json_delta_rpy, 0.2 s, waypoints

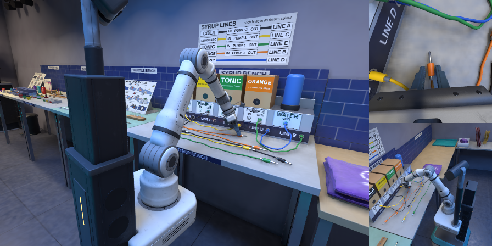R 636 -35 23, 22 -45 -86, -89 -45 1, 22. Base. Camera -331 -458 348, 72 64 -27, 67 -74 4

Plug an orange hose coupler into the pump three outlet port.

{"arm": {"position": {"x": -0.2, "y": -0.9, "z": -6.3}, "rotation": {"roll": 0.4, "pitch": -0.7, "yaw": 0.0}}, "base": {"forward": 0.6, "left": 0.0, "turn_left": 0.0}}
